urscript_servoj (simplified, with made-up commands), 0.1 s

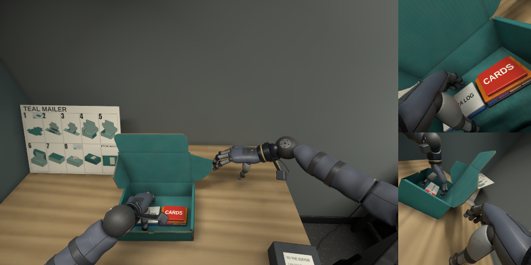R joints 57 42 -69 81 120 -49 -69, 557 -95 980, 6 37 -93, 15 92 38, 88, tips 15 -5 124, 21 98 125, 4 99 125, -12 98 122, -27 98 106. L joints 4 36 -34 121 5 -74 47, 440 189 876, 2 0 -100, -100 -2 -2, 88, tips 14 5 124, 21 -98 125, 4 -98 125, -12 -99 122, -28 -99 105. Torso joints 799. Base. Camera 132 1 1521, 77 2 -64, 3 -100 0
right: servoj([0.9864, 0.7287, -1.2098, 1.4178, 2.0940, -0.8475, -1.2020])
right: rq_move(22)
right: set_thumb([0.015, -0.005, 0.124])
right: set_index([0.021, 0.098, 0.125])
right: set_middle([0.004, 0.099, 0.125])
right: set_ring([-0.012, 0.098, 0.122])
right: set_little([-0.027, 0.098, 0.106])
left: servoj([0.0712, 0.6322, -0.5897, 2.1083, 0.0959, -1.2830, 0.8183])
left: rq_move(21)
left: set_thumb([0.014, 0.005, 0.124])
left: set_index([0.021, -0.098, 0.125])
left: set_middle([0.004, -0.098, 0.125])
left: set_ring([-0.012, -0.099, 0.122])
left: set_little([-0.028, -0.099, 0.105])
set_torso([0.799])
set_base([0.000, 0.000, 0.0000])

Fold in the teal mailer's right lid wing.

right: servoj([0.9895, 0.7125, -1.2154, 1.4121, 2.0839, -0.8406, -1.1899])
right: set_little([-0.028, 0.098, 0.106])
left: servoj([0.0659, 0.6292, -0.5948, 2.0791, 0.1003, -1.2651, 0.8176])
left: rq_move(22)
left: set_thumb([0.017, 0.002, 0.125])
left: set_middle([0.003, -0.102, 0.126])
set_base([0.000, 0.000, 0.0001])
